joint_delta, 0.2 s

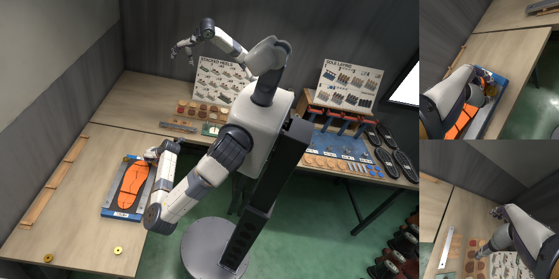R joints 72 62 -43 112 -112 94 -141, 538 -317 432, 0 0 -100, 100 0 0, 96, tips 15 -12 123, 21 106 124, 4 106 125, -13 107 122, -28 104 102. L joints 23 30 -61 115 5 -76 55, 438 61 54, 0 0 -100, -98 21 0, 7, tips 3 -30 124, 27 -61 125, 7 -45 70, -10 -41 62, -22 -41 55. Torso joints 815. Camera -39 786 1066, 22 -70 -68, -89 -43 16

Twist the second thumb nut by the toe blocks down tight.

L500500500499500501500493t499492499i500508498m500500500r500500499l500500499
